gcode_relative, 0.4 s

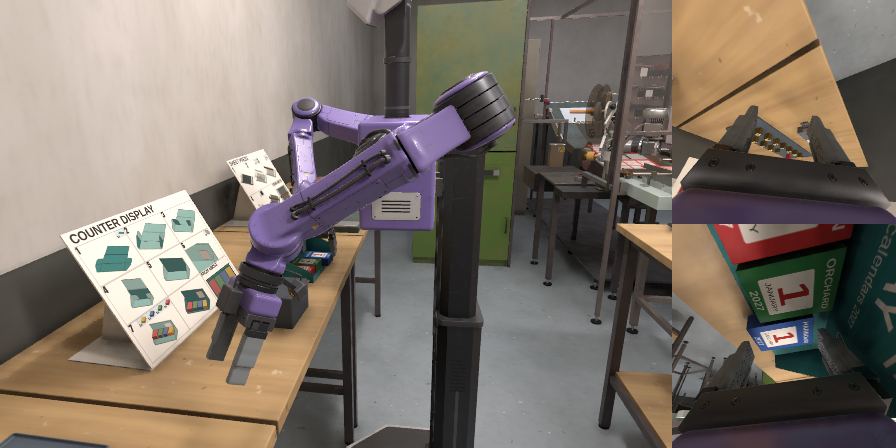R 291 -136 923, -4 -45 -89, 100 -9 0, 89. L 281 594 993, 33 33 -89, -70 71 0, 70. Base. Camera 12 1158 1374, 16 -95 -27, -99 -16 -3

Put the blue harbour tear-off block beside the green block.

T1 G91 G1 X-30.4 Y3.6 Z4.8 A0.1 B-0.1 C0.1 S83.4
